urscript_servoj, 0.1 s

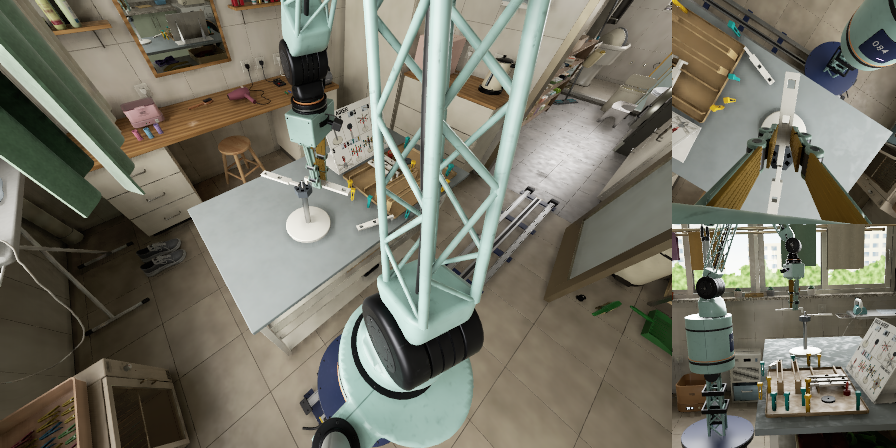R joints 16 18 130 -5 32 143, 532 -159 1137, -2 -4 -100, -41 91 -3, 25. Torso joints 221. Base. Camera 39 164 1643, 48 -38 -79, -62 -78 0
servoj([0.2802, 0.3174, 2.2729, -0.0795, 0.5624, 2.5034])
rq_move(219)
set_torso([0.221])
set_base([0.000, 0.000, 0.0000])

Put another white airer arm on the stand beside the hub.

servoj([0.2822, 0.3374, 2.2818, -0.0557, 0.5414, 2.4967])
rq_move(255)
set_base([0.000, 0.000, 0.0003])
